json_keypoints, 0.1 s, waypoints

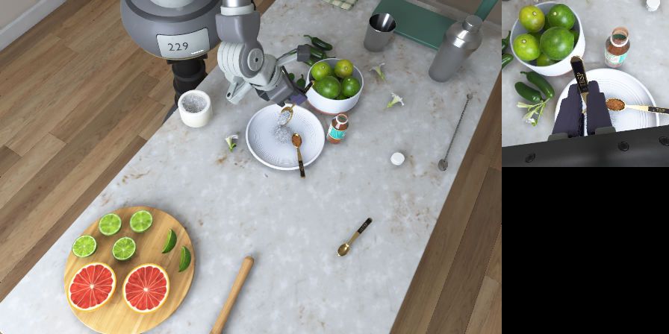R 472 238 143, -9 63 -78, 99 14 0, 11. Camera 997 1 839, -46 11 -88, 22 98 1
{"arm": {"points": [482.5, 163.4, 235.8, 456.4, 236.2, 142.8, 486.7, 240.6, 142.7]}}

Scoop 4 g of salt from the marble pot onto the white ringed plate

{"arm": {"points": [493.2, 89.0, 199.3, 467.6, 194.8, 147.8, 487.4, 197.7, 147.7]}}
